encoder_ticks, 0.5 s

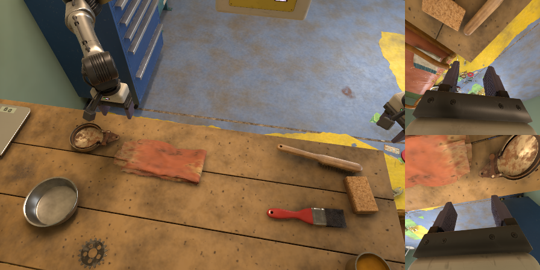R joints 53 67 -61 108 75 -89 38, 465 -391 138, 0 0 -100, 0 -100 0, 71. L joints 75 75 -81 116 84 -87 -19, 430 397 193, 0 0 -100, -87 -50 0, 50. Torso joints 360. Camera 943 -26 802, -55 -11 -83, -19 98 -1
2653,2805,1351,3274,2902,1039,2476,71,2902,2898,1122,3368,3004,1063,1833,50,360

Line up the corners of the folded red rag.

done
